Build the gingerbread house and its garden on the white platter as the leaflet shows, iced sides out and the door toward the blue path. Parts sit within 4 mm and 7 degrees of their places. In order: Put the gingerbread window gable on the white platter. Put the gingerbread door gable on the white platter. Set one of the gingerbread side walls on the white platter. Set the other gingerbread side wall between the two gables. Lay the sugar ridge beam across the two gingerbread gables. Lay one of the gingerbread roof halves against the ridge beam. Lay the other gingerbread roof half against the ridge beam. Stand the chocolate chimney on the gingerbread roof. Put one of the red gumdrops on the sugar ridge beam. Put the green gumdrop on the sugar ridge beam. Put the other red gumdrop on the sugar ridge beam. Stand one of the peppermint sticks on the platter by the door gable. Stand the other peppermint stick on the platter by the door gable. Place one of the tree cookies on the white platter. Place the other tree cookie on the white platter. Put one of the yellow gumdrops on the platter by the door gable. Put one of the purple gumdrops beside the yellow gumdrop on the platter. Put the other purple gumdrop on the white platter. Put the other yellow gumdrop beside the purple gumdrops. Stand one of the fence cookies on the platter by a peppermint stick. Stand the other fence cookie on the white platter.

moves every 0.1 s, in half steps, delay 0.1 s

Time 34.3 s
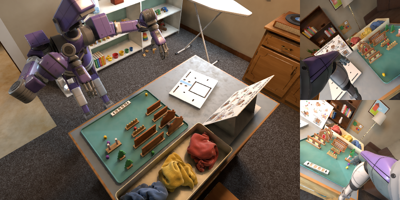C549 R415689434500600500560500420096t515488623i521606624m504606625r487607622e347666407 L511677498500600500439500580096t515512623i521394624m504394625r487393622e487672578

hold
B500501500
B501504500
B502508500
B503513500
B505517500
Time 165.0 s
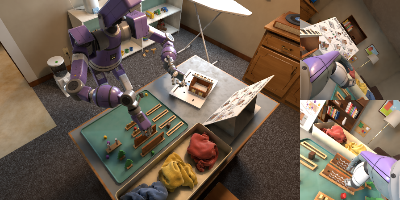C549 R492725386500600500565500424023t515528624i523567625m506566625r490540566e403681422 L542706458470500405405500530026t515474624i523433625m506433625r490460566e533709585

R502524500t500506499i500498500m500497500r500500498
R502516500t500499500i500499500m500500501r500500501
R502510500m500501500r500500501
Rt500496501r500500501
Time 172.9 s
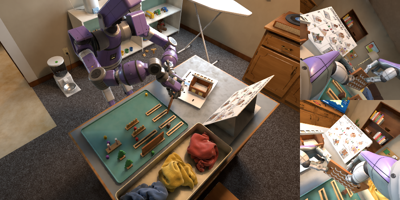C549 R531697426501600501595500470002t515538624i524555625m505554625r490543556e435667429 L538705444467500406406495533002t515463624i523446625m506446625r490460564e538709571

Lt504471486i497516493m500514492r500500497
Li497517493m503514492
R500498500 Lr500500497
hold
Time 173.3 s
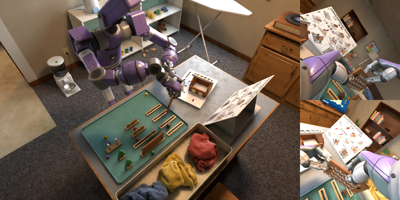C549 R531697426501600501595500470002t515538624i524555625m505554625r490543556e435667429 L538705444467500406406495533001t515462624i523446626m505446625r490460561e538710571

Rt500512496i499494498m500493497 Lr500499497
Rt500504499i500498499m500498499
R500500500t500499500i500501500m500501500
Rt500499500i500501500m500501500 Lt503471486r500499498
Rt500499500i500502500m500502500
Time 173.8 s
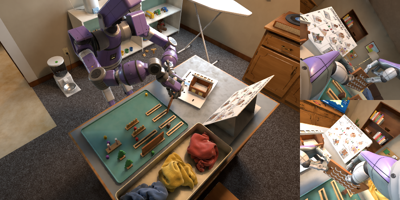C549 R531697426501600500595499470005t515536625i524556626m505555626r490543556e435667429 L538705444467500406406495533001t515462624i523446626m506446625r490459558e538710571

Rt500498500i500502500m500502500
Rt500495500i500506500m500506500r500499501 Lr500499499
Rt500490500i500511500m500511500r500499505
Rt500490500i500511500m501512500r500499505
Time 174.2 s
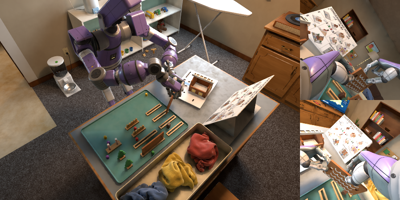C549 R531697426501600500595499470013t515532625i524560626m505559626r490542557e435667429 L538706444467500406406495533001t515462624i523446626m506446625r490457556e538709571

Rr500499505
Rr500499505
Rr500499504
Rr500499503
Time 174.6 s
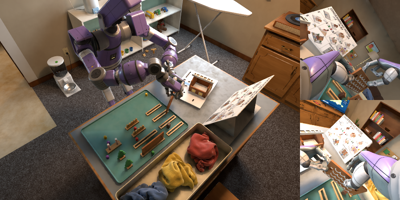C549 R531697426501600500595499470031t515524625i524570626m506570626r490541564e435667429 L538705444467500406406495533001t515462624i523446626m506446625r490457556e538709571

hold
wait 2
R500492500
R500482500
R500468500
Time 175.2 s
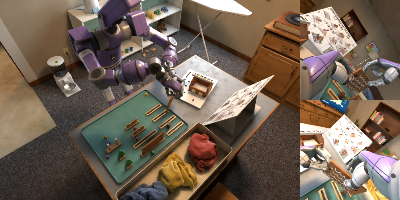C549 R531695426501600500595500470031t515523625i524570626m506570626r490540566e435667429 L538705444467500406406495533001t515462624i523446626m506446625r490457556e538709571

R499458496500502500500 Lt502471486i497517492m499513493
R487462480500506500500 L500500502498498502500
R474474461500512500500 L502500502498496502500
R466490450500516500500 L501502506497494504500
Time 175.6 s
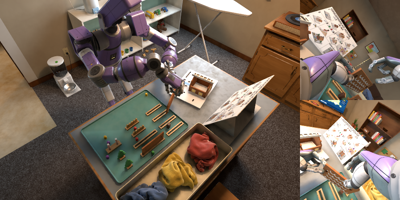C549 R530688423501600500594499467031t515523625i524570626m506570626r490540566e435663429 L538706445467499405406495533001t514462624i524447626m503446625r490457556e537710571

R464498446500518500500 L502504511497490508500
R463504443500518500500 L504504515496484510500
R460506445500518500500 L505504517496480512500
R460508445500518500500 L505504519494478513500
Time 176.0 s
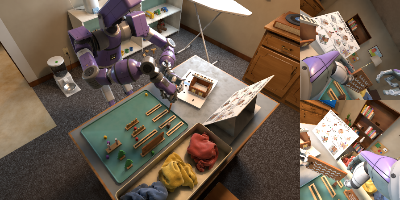C549 R522688411501600501589499455031t515523625i524570626m506570626r490540566e429662426 L539706447476496403403491524001t514462624i524447625m503446625r490457556e535713572

R461510441500518502500 L505506519494476513500
R463514441500518502500 L505504519494476513500
R465520444500518500500t500501500 L507506519493476515500
R467528444498518500500 L507504519493476515500
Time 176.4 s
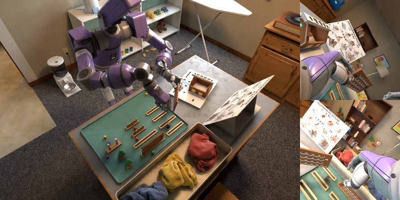C549 R514690399500600501582500443031t515523625i524570626m506570626r490540566e423663424 L541707451494490401402482508001t514462624i524447625m503446625r490457556e530718572

R473536443498516500500i500499500m500499500 L507504519494476513500
R480540446500516500500 L507504519494476513500
R484546449500516500500 L507506519493476515500
R486548451500514500500 L507504519494476513500
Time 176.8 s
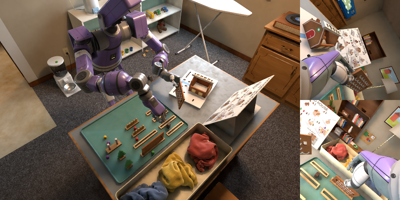C549 R508698387501600500575500434030t515524625i524569626m506569626r490540566e419666423 L543708456512487402405471492001t514462624i524447625m503446625r490457556e524724571

R486548451500514500500t500501500 L507504519494476513500
R489550458500514500500 L507504517494476513500i495517491m502514492
R490554462498512500500t500502500i500499500m500499500 L507504519493476515500e475520480
R491556468498508502500 L507502519493476515500
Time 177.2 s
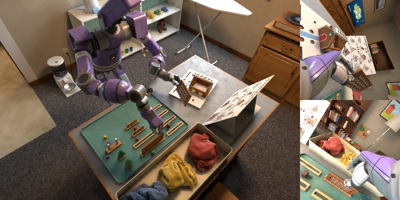C549 R506708378501600501568500426029t515525625i524569626m506569626r490540566e420670423 L545709460531485406411461477001t514463624i525448625m502446625r490457556e518729568

R492554476500506500500i500499500 L507502519494476513500
R494544487 L507504519494476513500
R495538493 L505506519494476513500
R499526496498500500500 L505506517493476515500
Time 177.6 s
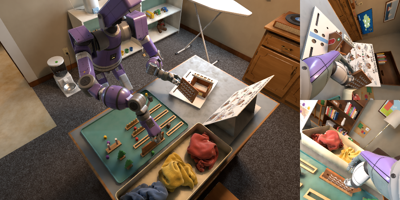C549 R504719373501600501565500424027t515526625i524568626m506568626r490540566e420675424 L548709465548485414420451464001t513464624i525449624m502447624r490457556e512733563

R498516498 L507504517494476513500
L507502517494474513500
L507504517494476513500
R500500500 L509508518493476515500i494516492m503515492
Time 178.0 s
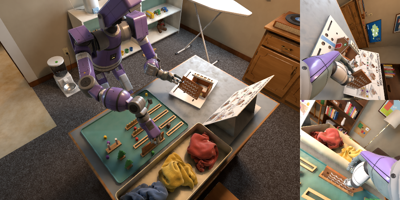C549 R504722373501600500565500424027t515526625i524568626m506568626r490540566e420677424 L550710469564487424433442453001t513464624i525449624m502447624r490457556e506736557

L515510521494476513500e486504475
L525516522494476513500t505469486m502514493
L532522526494478513500t505469485m500512494
L535524524496482512500m499511495
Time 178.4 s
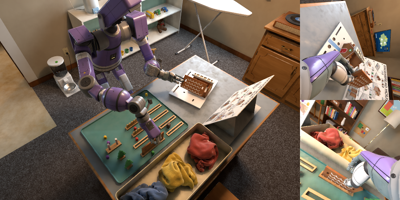C549 R504722373501600500565499424027t515526625i524568626m506568626r490540566e420677424 L554714474578491437449433446001t514463624i524449624m508447625r490457556e503738552

L531526521497486508500m498510495
L525522518497490506500t505469485m500512494
L520516513499494504500
L515510510500494502500
